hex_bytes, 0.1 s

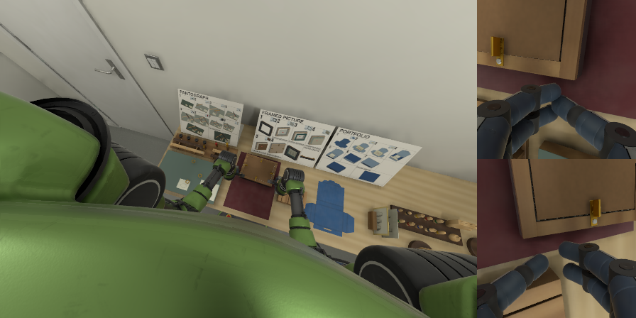R 230 956 250, 0 92 40, 31 -38 87, 11, tips 0 -16 146, 12 11 147, -12 13 147. L -19 975 325, 25 92 31, -30 38 -88, 0, tips 0 4 144, 12 -5 146, -12 -5 146. Base. Camera 1017, 0 92 39, 100 0 0

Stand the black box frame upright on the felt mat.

8017D386D800800800FE78008178048007EA8018007EE80080C81682F800800800FFF800800800800800800800800800800800800
